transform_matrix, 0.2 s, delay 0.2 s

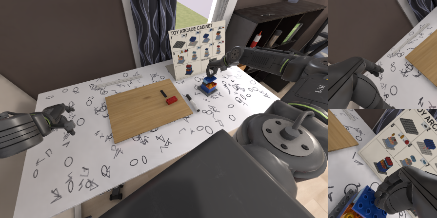R 449 -588 814, 1 0 -100, 100 3 1, 0, tips 12 34 104, 19 43 103, 5 45 104, -8 34 56, -18 33 50. L 477 123 904, 17 -3 -98, -97 17 -17, 81, tips 12 8 104, 20 -86 105, 5 -87 105, -9 -34 55, -18 -33 50. Base. Head -33 55. Camera 111 -38 1286, 49 -32 -81, -55 -84 0
right matrix: -0.026 1.000 0.011 0.449 1.000 0.026 -0.004 -0.588 -0.004 0.010 -1.000 0.814; gripper: 0.000; thumb: 0.012 0.034 0.104; index: 0.019 0.043 0.103; middle: 0.005 0.045 0.104; ring: -0.008 0.034 0.056; little: -0.018 0.033 0.050
left matrix: -0.170 -0.971 0.170 0.477 -0.985 0.167 -0.033 0.123 0.004 -0.173 -0.985 0.904; gripper: 0.081; thumb: 0.012 0.008 0.104; index: 0.020 -0.086 0.105; middle: 0.005 -0.087 0.105; ring: -0.009 -0.034 0.055; little: -0.018 -0.033 0.050
base: 0.000 0.000 0.000
head: -0.578 0.953

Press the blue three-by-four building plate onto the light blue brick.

right matrix: -0.029 1.000 -0.005 0.447 1.000 0.029 -0.001 -0.586 -0.001 -0.005 -1.000 0.818; gripper: 0.022; thumb: 0.015 0.024 0.107; index: 0.023 0.060 0.108; middle: 0.006 0.056 0.109; ring: -0.008 0.034 0.055
left matrix: -0.170 -0.971 0.169 0.478 -0.985 0.167 -0.032 0.122 0.002 -0.172 -0.985 0.904; thumb: 0.013 0.008 0.104; index: 0.020 -0.085 0.105
